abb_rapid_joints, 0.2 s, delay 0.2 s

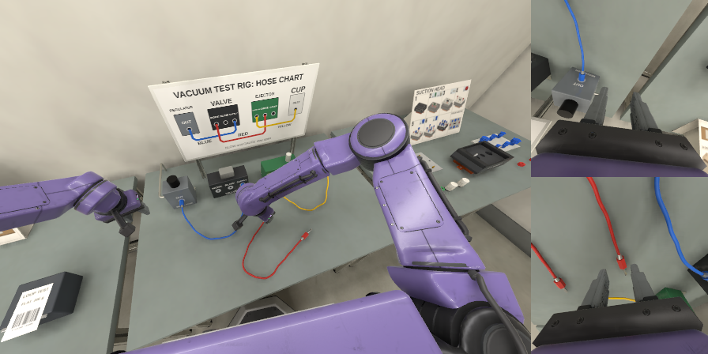R joints 108 10 49 105 -73 -75 162, 449 -70 63, 20 -23 -95, 75 66 0, 40. L joints 158 46 4 124 83 49 -123, 469 344 179, 29 10 -95, -34 94 0, 40. Torso joints 806. Base. Head -10 50. Camera 125 -13 697, 63 -11 -77, -18 -98 0
T_ROB_R: MoveAbsJ [108.1,10.5,48.8,105.1,-73.2,-74.5,161.9], vmax, fine, tool0;
T_ROB_R: g_MoveTo 39.6;
T_ROB_L: MoveAbsJ [157.9,45.8,4.0,123.8,82.7,49.0,-123.0], vmax, fine, tool0;
T_ROB_L: g_MoveTo 40.4;
Set_torso [805.9];
Set_base [0.0,0.0,0.0];
Set_head [-10.2,50.4];

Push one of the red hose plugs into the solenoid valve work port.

T_ROB_R: MoveAbsJ [105.5,10.5,47.5,103.6,-77.5,-72.1,158.2], vmax, fine, tool0;
T_ROB_L: MoveAbsJ [157.8,45.8,4.1,123.7,82.7,49.0,-123.0], vmax, fine, tool0;
Set_head [-10.3,50.3];
